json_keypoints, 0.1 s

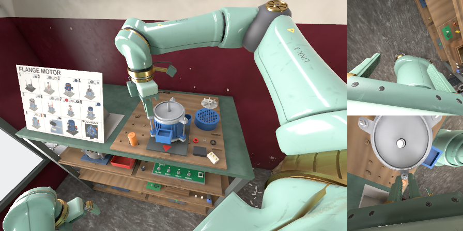R 481 -161 1043, 0 -1 -100, -99 11 0, 15. L 402 191 749, 0 0 -100, 0 -100 0, 110. Base. Head -34 43. Camera 158 -47 1324, 61 -41 -68, -56 -83 0
{"right": {"points": [481.4, -160.0, 1162.8, 498.9, -162.8, 1042.8, 464.1, -158.8, 1042.8]}, "left": {"points": [401.8, 191.3, 868.6, 401.7, 126.3, 748.6, 401.7, 256.3, 748.6]}, "base": [0.0, 0.0, 0.000], "head": [-0.593, 0.742]}

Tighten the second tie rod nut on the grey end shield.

{"right": {"points": [482.3, -160.2, 1160.3, 498.0, -168.0, 1040.3, 466.0, -153.7, 1040.3]}, "left": {"points": [401.7, 191.3, 868.6, 401.6, 126.3, 748.6, 401.7, 256.3, 748.6]}, "base": [0.0, 0.1, 0.000]}
